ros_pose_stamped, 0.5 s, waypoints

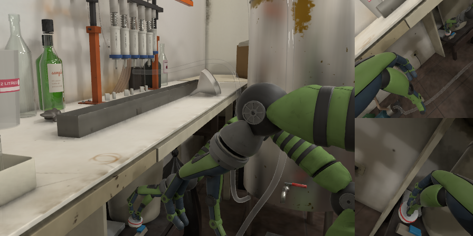R 778 -199 137, 41 1 -91, 91 1 41, 7, tips 15 31 146, 23 49 143, 5 57 145. L 401 299 427, 0 0 -100, -97 26 0, 68, tips 14 0 145, 23 -83 144, 6 -82 144. Camera 273 809 727, 32 -93 -19, -95 -32 0
right_pose: {position: {x: 0.7785, y: -0.1992, z: 0.1371}, orientation: {x: 0.688, y: 0.695, z: 0.150, w: 0.144}}
right_gripper: {position: 0.0074}
right_thumb: {thumb_x: 0.0149, thumb_y: 0.0310, thumb_z: 0.1464}
right_index: {index_x: 0.0232, index_y: 0.0493, index_z: 0.1433}
right_middle: {middle_x: 0.0051, middle_y: 0.0573, middle_z: 0.1447}
left_pose: {position: {x: 0.4006, y: 0.2986, z: 0.4266}, orientation: {x: 0.607, y: -0.794, z: -0.002, w: 0.001}}
left_gripper: {position: 0.0676}
left_thumb: {thumb_x: 0.0144, thumb_y: 0.0002, thumb_z: 0.1448}
left_index: {index_x: 0.0230, index_y: -0.0828, index_z: 0.1442}
left_middle: {middle_x: 0.0060, middle_y: -0.0820, middle_z: 0.1437}

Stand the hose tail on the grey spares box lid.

right_pose: {position: {x: 0.9082, y: -0.2447, z: 0.1028}, orientation: {x: 0.780, y: 0.601, z: 0.107, w: 0.142}}
right_gripper: {position: 0.0000}
right_thumb: {thumb_x: 0.0159, thumb_y: 0.0490, thumb_z: 0.1443}
right_index: {index_x: 0.0218, index_y: 0.0444, index_z: 0.1412}
right_middle: {middle_x: 0.0055, middle_y: 0.0425, middle_z: 0.1368}
left_pose: {position: {x: 0.4007, y: 0.2989, z: 0.4271}, orientation: {x: 0.607, y: -0.794, z: -0.002, w: 0.002}}
left_thumb: {thumb_x: 0.0145, thumb_y: 0.0007, thumb_z: 0.1446}
left_index: {index_x: 0.0230, index_y: -0.0829, index_z: 0.1443}
left_middle: {middle_x: 0.0059, middle_y: -0.0822, middle_z: 0.1437}
